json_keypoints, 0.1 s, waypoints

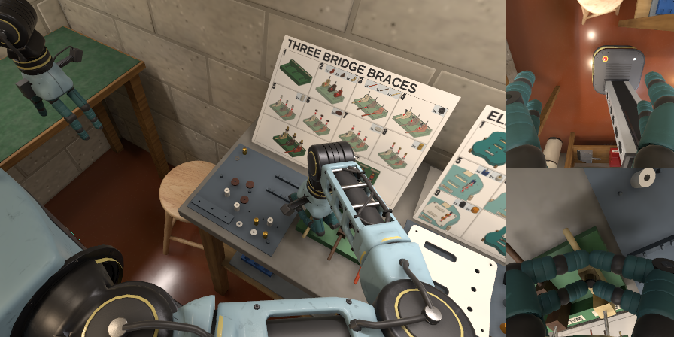R 463 -297 889, 0 -1 -100, 47 88 -1, 0, tips 19 -7 108, 19 6 107, -19 10 109, -19 -10 109. L 318 250 1047, 0 0 -100, 0 -100 0, 112, tips 19 66 131, 19 -66 131, -19 -66 131, -19 66 131. Base. Camera 93 -344 1553, 51 29 -81, 52 -86 2
{"right": {"points": [462.5, -296.0, 1008.6, 457.8, -306.0, 888.7, 467.3, -288.4, 888.5], "thumb": [18.6, -6.5, 107.6], "index": [18.6, 6.1, 107.4], "middle": [-18.6, 10.4, 109.1], "ring": [-18.6, -9.5, 109.3]}, "left": {"points": [318.3, 250.0, 1167.1, 318.1, 184.1, 1047.1, 318.1, 315.8, 1047.0], "thumb": [18.6, 66.1, 131.0], "index": [18.6, -66.1, 131.0], "middle": [-18.6, -66.1, 131.0], "ring": [-18.6, 66.1, 131.0]}, "base": [0.0, 0.0, 0.000]}

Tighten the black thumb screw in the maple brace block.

{"right": {"points": [466.2, -292.3, 1008.0, 458.6, -299.9, 888.0, 472.8, -285.8, 887.9], "thumb": [18.6, -4.8, 105.7], "index": [18.6, 2.8, 105.0], "middle": [-18.6, 4.0, 104.6], "ring": [-18.6, -3.0, 104.8]}, "left": {"points": [318.4, 249.9, 1167.1, 318.3, 184.0, 1047.1, 318.3, 315.7, 1047.0]}, "base": [0.1, -0.3, 0.000]}
